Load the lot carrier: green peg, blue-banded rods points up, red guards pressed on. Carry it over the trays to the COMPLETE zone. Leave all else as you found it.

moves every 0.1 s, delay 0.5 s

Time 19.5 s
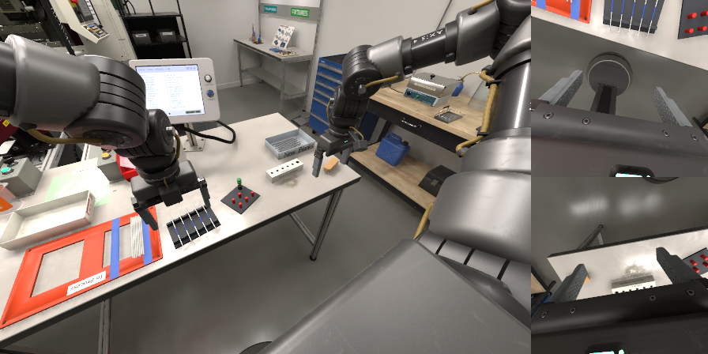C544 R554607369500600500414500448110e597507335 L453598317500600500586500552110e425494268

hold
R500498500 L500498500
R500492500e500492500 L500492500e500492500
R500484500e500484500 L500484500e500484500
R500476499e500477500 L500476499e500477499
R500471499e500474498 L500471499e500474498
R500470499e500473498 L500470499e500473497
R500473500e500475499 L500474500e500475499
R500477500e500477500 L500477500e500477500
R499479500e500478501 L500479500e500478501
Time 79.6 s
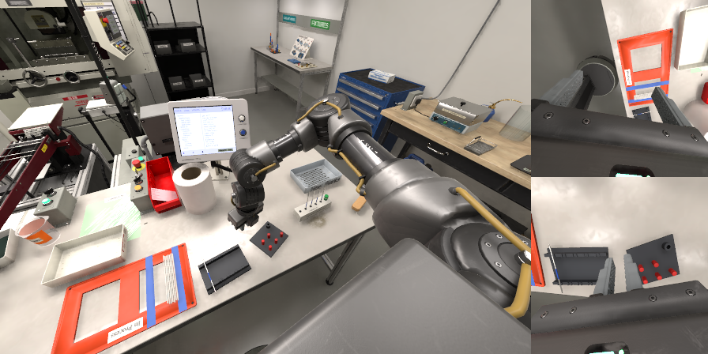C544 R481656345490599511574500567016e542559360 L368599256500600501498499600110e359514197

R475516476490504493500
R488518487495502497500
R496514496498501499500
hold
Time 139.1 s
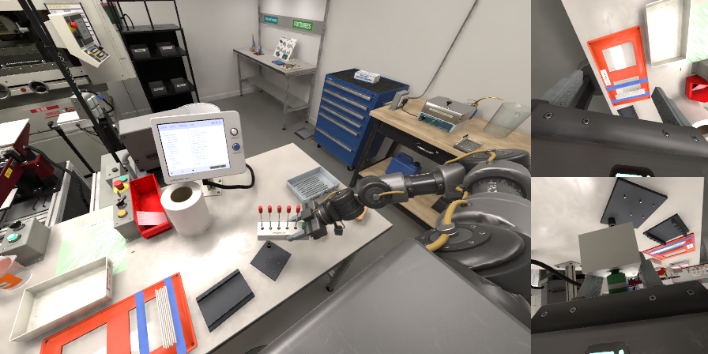C544 R520652339427568501499500400050e626574327 L368600256501600501498500600110e358515197

R500497499 B490500516
B479499534
R500496496 L501499494 B470498552
B462498565
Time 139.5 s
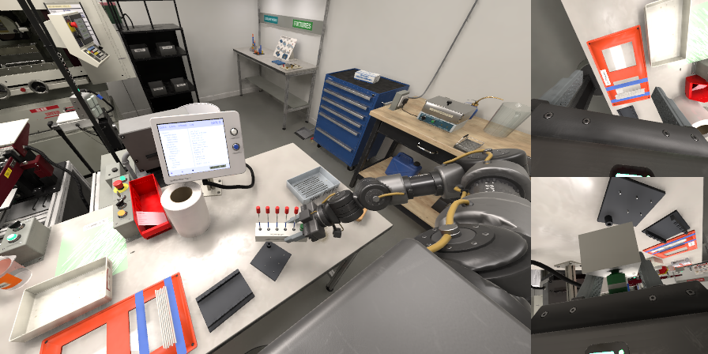C544 R519652338427568501498500400050e625575327 L368600256501600500498500600110e358515197

R499495494 B458497570
L500499496 B458497571
B461497566
B467498553
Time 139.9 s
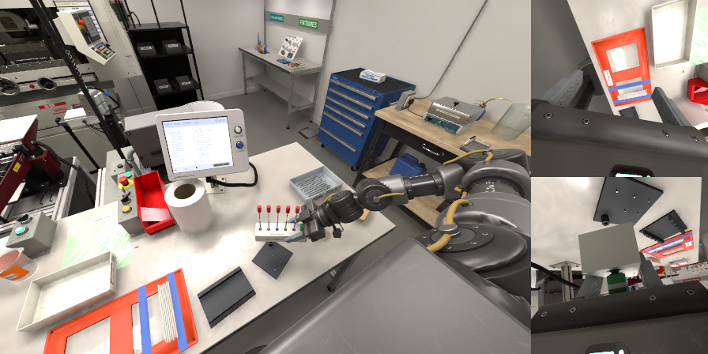C545 R520652337426567501498499400050e626574325 L368600255501600500498500600110e359515195

R502499503500500502500 B477498538
B487499521
L499501503 B498499511
R500499502 L499501504 B511499514
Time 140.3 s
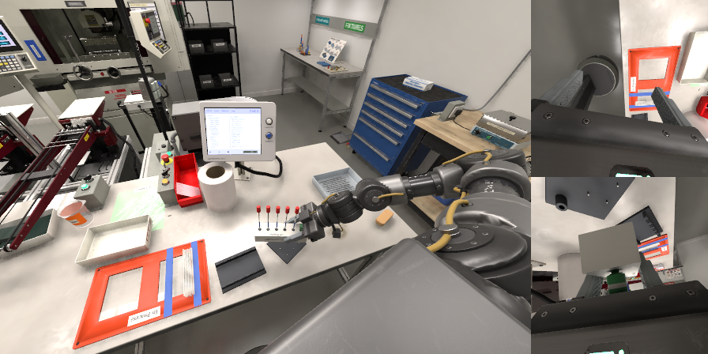C544 R519651338426567502498500400050e625575329 L368600256501600501498499600110e358516198

L499501504 B523500531
L497502503 B533501549
R495498502 B540501561
L495502498 B546502568
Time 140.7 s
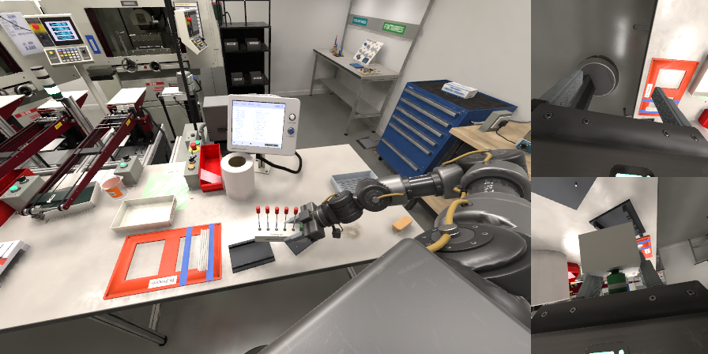C544 R519652338426567502498500400050e624575328 L368600256500600501498499600110e357516197

R496497499 B548503573
B548503573
B544502566
B538502557
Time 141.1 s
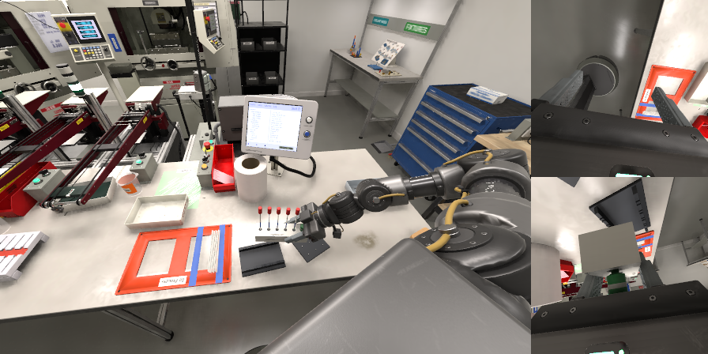C544 R519652338425567502498500400050e624575327 L368600256500600501498499600110e357515197

R502496498501500501500 B529501544
R503496497 L502499497 B519500528
hold
R505496496 L504498498
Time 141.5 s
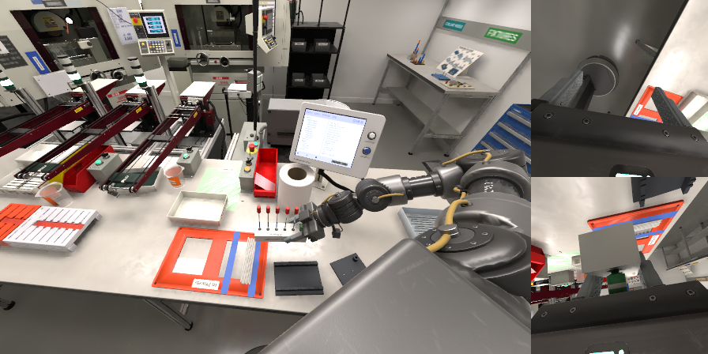C544 R519652338426567501498500400050e625575327 L368600255501600500498500600110e358515196

hold
hold
hold
hold
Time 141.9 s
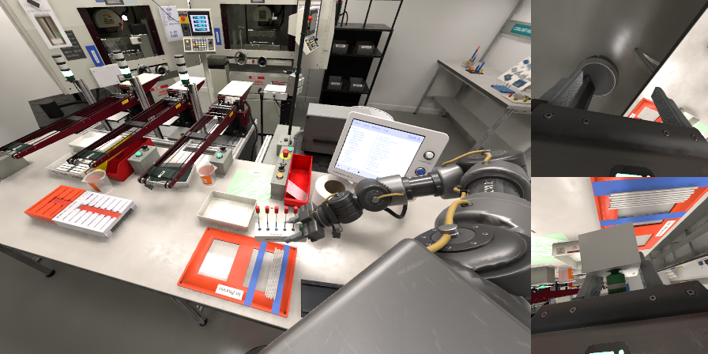C544 R519652337426567502498500400050e625575328 L368601255501600500498500600110e359515195

hold
R500497499
hold
hold
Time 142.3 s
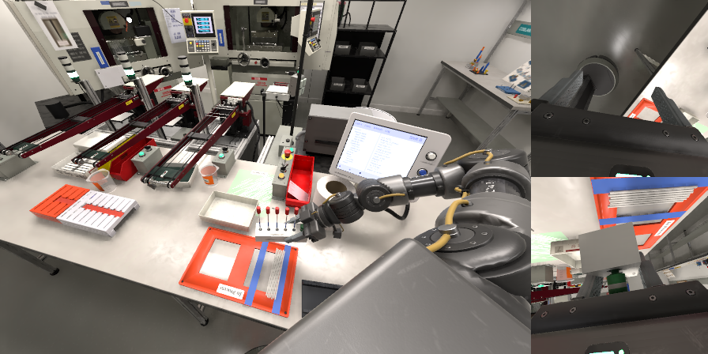C544 R519652338426567502498500400050e624575328 L368600256500600501498499600110e357515197

hold
R497498501500501501500
R484499504500507501500
R469499507500513501500
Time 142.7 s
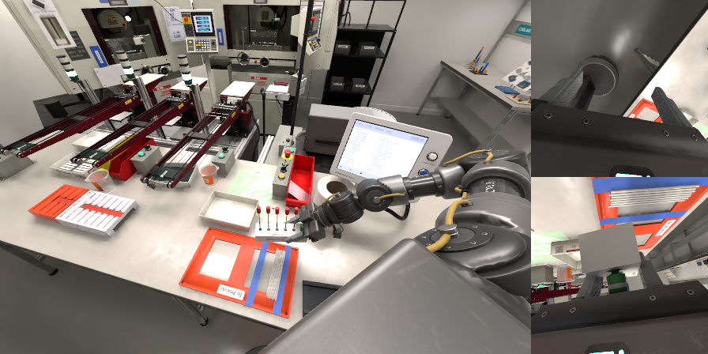C544 R519652338426567502498500400050e626575327 L369600256501600500498500600110e359515197

R454500510500519502500
R447500513500522502500
R443500513500524502500
R443500515500525501500
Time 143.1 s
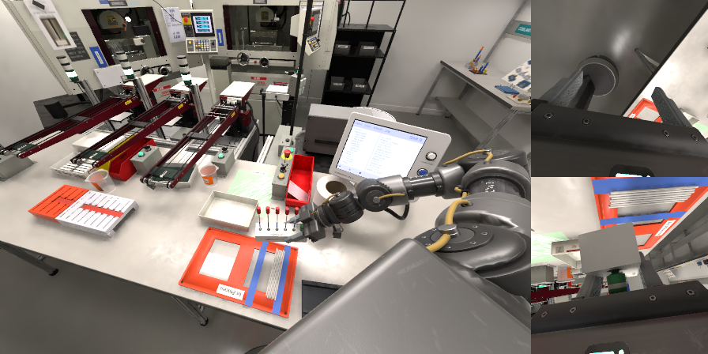C544 R519652338426567502497500400050e625575327 L368600256501600500498500600110e358515197

R445500517500525501500
R447501521500525502500
R451501527501526502500e430530512
R456502533501528501500
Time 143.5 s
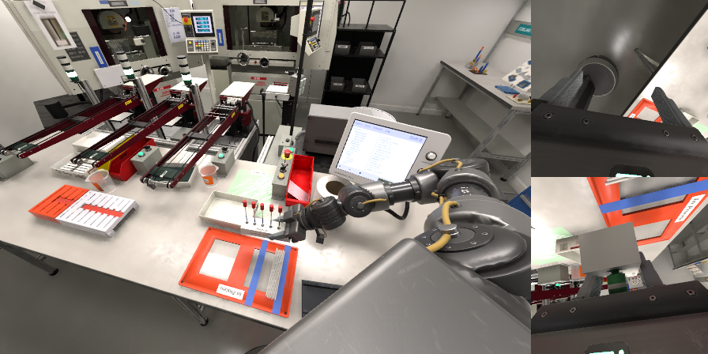C544 R504653342428567518475500403050e615586333 L368600256501600501498499600110e358515197

R466501541501528501500
R474501548500528501500e446520497
R485499555500527501500
R492499559501526501500
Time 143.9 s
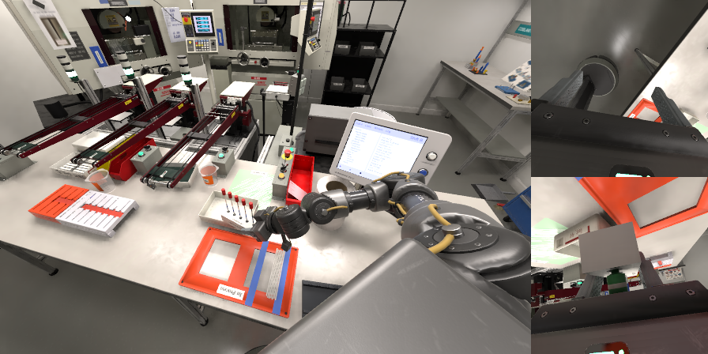C544 R484655349438567541445500417050e593603339 L368600256501600500498500600110e358515197

R500499559502524501500
R505498559502522501500
R510497558501521500500
R512498557501520500500
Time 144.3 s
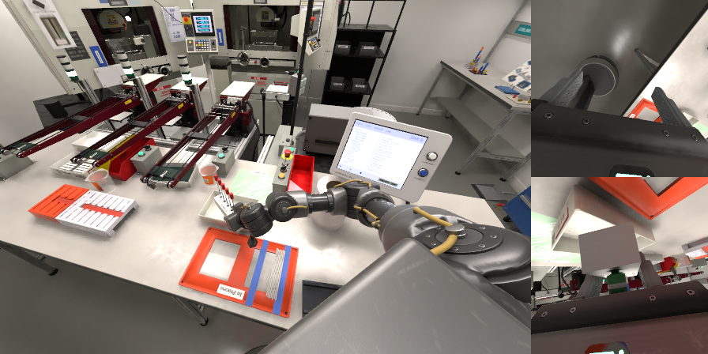C544 R470657363457568560419500442050e569613340 L369600256501600500498500600110e359515197

R513499556501520500500
R512500555502519500500e470481510
R511504550502517500500e467480509
R508509541502514500500
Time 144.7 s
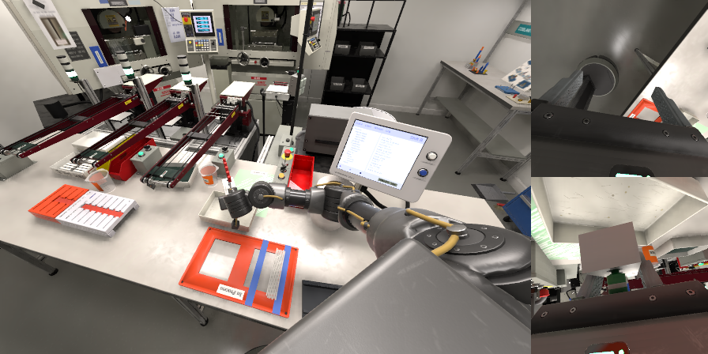C544 R468658386478568570404499471050e556615340 L368600256501600500498500600110e358515197

R506516528502510500500
R504520517502506500500
R503523508502503500500
R502526503
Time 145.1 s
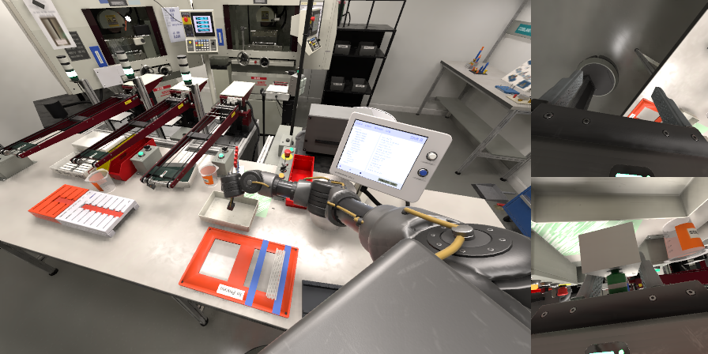C544 R472660408497568573400499497050e545611342 L368600256501600500498500600110e358515197

R501524501
R501519500
R501510500
hold
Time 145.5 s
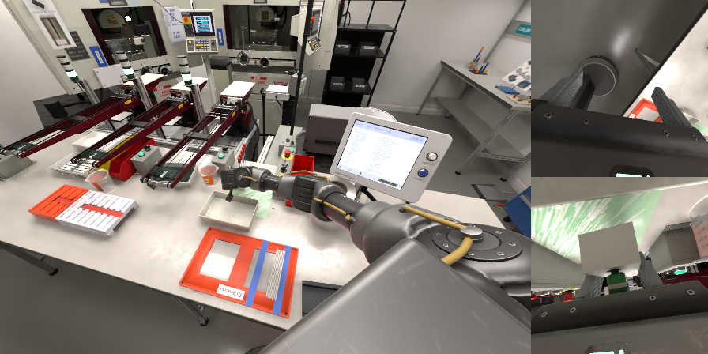C544 R474667420508568573401499511050e534607342 L368601256501600500498500600110e358515196

hold
hold
hold
R500497499502500499500
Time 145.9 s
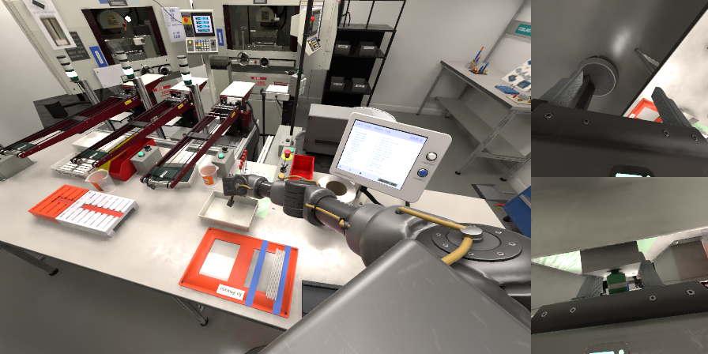C544 R474676421508568573401499513050e527608339 L368600256501600500498500600110e358515197

R500496499
hold
hold
hold
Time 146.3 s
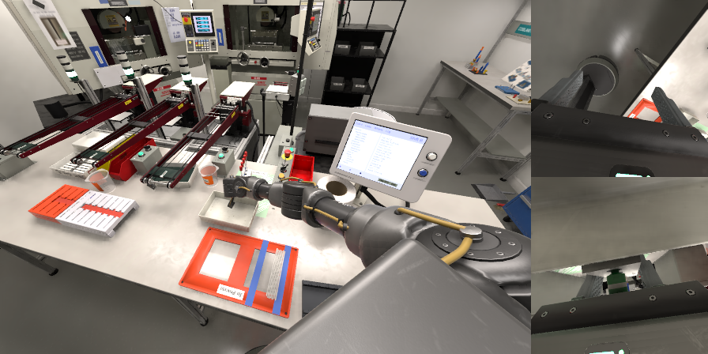C544 R475679422509568573401499512050e526609339 L368600256501600500498500600110e358515197

hold
R500499499
R500500499
R500502498
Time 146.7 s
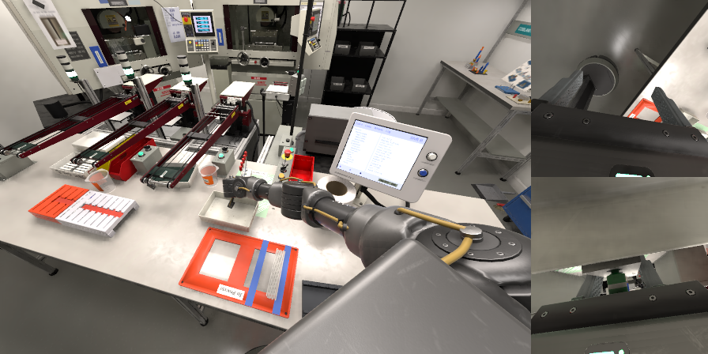C544 R475678422509567573401500512050e526609338 L368601256501600500498500600110e358515197

R500502498
R500502498
R500501499
hold
hold
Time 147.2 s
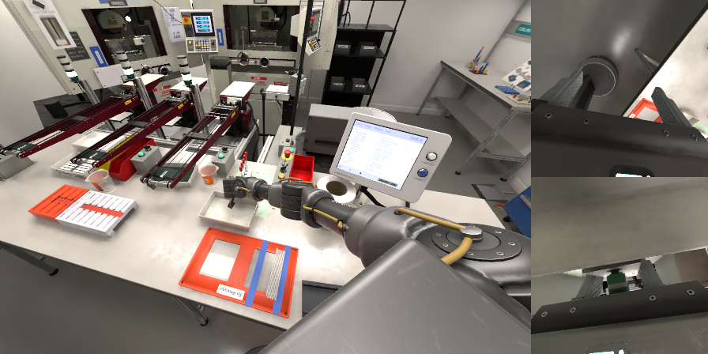C544 R475679422509567573401500512050e526609338 L368600256501600500498500600110e358515197

hold
R501502499499500500518
hold
hold
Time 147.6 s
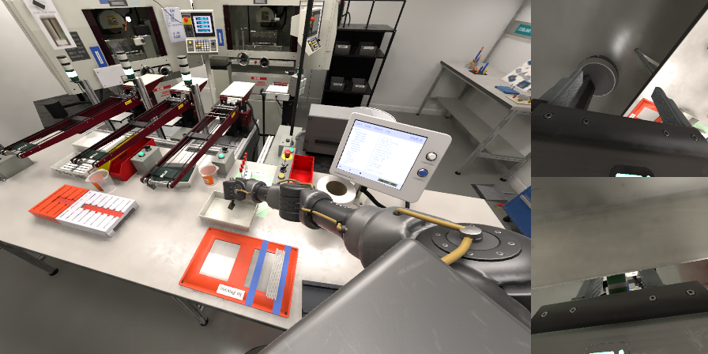C544 R475681422509566574401500512050e524609338 L368600256501600501498499600110e358515197

hold
hold
hold
R500500500
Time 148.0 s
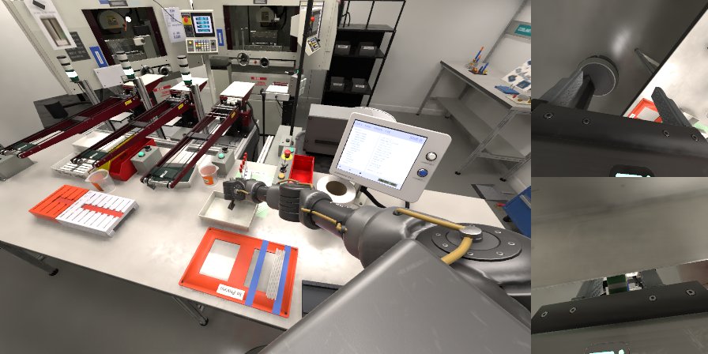C544 R475681422509566574401500512050e524609338 L368601256501600501498499600110e358515197

R500499498
R498491492
R498483484
R497475479
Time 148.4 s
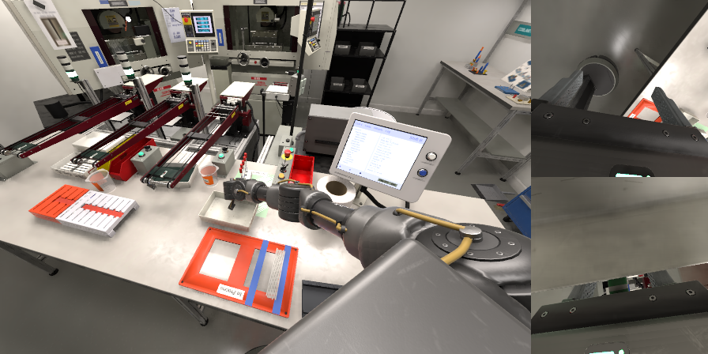C544 R475681422509567574401500512068e524609337 L368601256501600501498499600110e358515197

R498472477
R497470476e521501506
R496470475
R496468475
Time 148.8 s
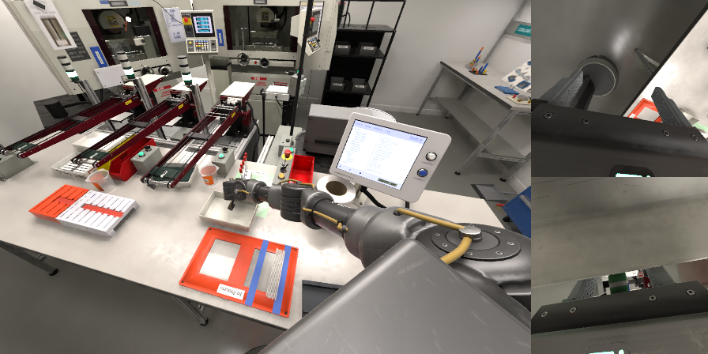C544 R475680421509567574401500512068e525610338 L368601256501600501498499600110e358515197

R496466475
R498466476
R498467477
R498474481
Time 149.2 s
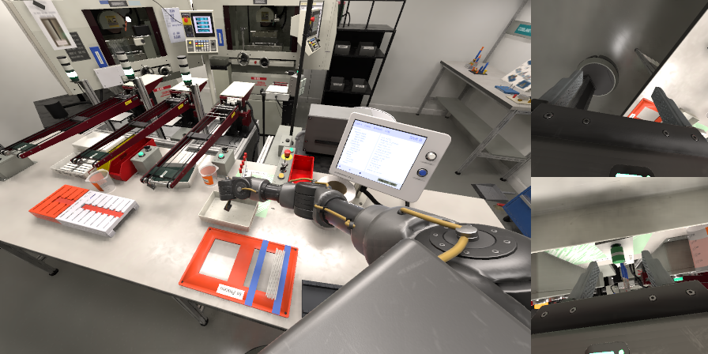C544 R473669411509567574401500512068e536611341 L368600256501600501498499600110e358515197

R498482487
R499490493
hold
hold
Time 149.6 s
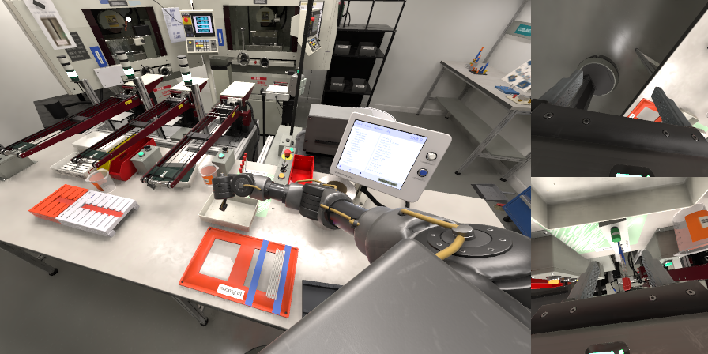C544 R472656402509567574401500512068e541613340 L368600256501600501498499600110e358515197

hold
hold
R500500500
R499501500
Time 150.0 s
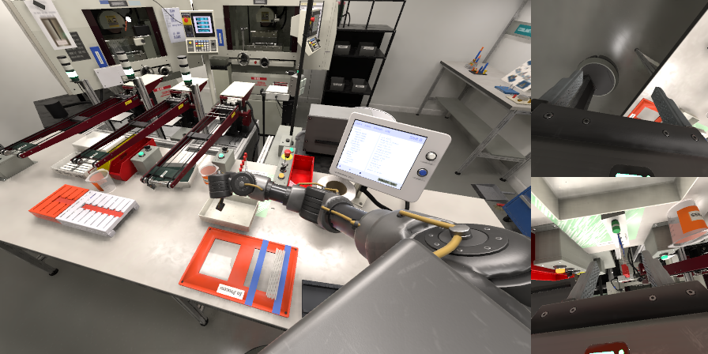C544 R472650397509567574401500512068e541615339 L368600256501600501498499600110e358515197

hold
hold
hold
hold
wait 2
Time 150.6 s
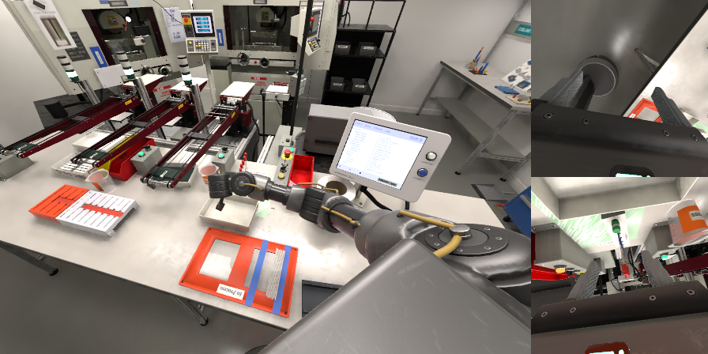C544 R471650397509567574401500512068e541615339 L368600256501600501498499600110e358515197

hold
hold
hold
hold
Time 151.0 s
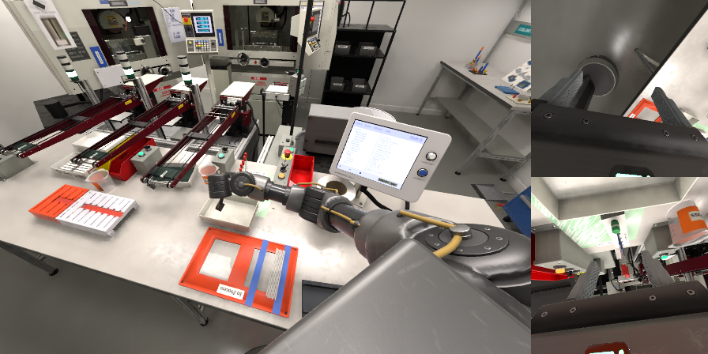C544 R471650397509567574401500512068e541615339 L368600256501600501498499600110e358515197

hold
hold
hold
hold
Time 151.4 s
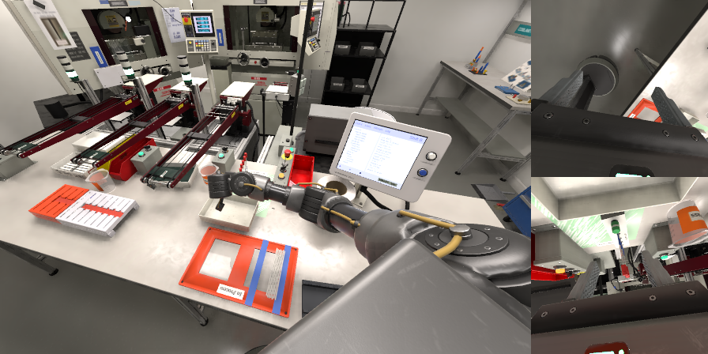C544 R471650397509567574401500512068e541615339 L368600256501600501498499600110e358515197

done
